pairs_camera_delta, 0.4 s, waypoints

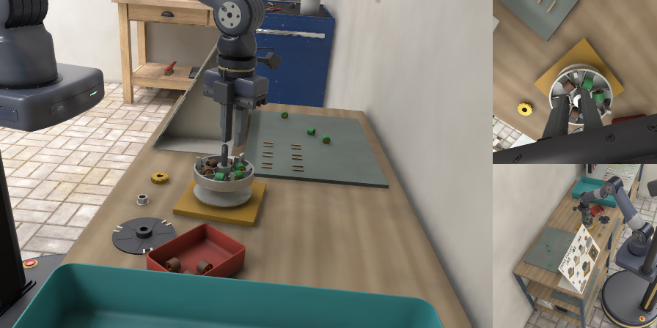R -25 -50 826, -6 90 44, 82 30 -50, 19. Base. Camera 445, 7 -90 -44

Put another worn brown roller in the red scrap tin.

position x=-12 y=+19 z=+18 rotation rx=+1.6 ry=-20.9 rz=-10.0 | base forward=+0 left=+0 turn_left=+0.0
